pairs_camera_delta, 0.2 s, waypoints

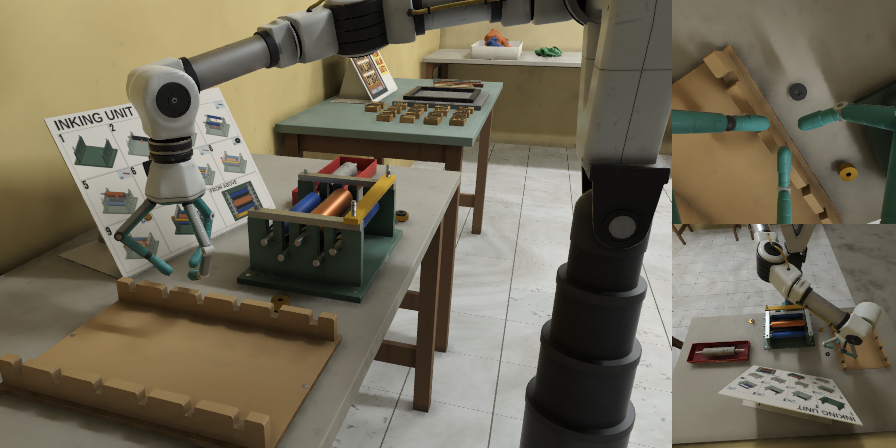R -233 95 901, 1 93 37, 98 -8 17, 34, tips 0 -24 167, 20 11 167, -20 12 168. Camera 457, 0 -93 -37

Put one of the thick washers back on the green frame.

position x=-4 y=-1 z=+33 rotation rx=+0.0 ry=+0.0 rz=-0.1 grip=+1 thumb thumb_x=+0 thumb_y=+0 thumb_z=+0 index index_x=+0 index_y=+0 index_z=+0 middle middle_x=+0 middle_y=+0 middle_z=+0
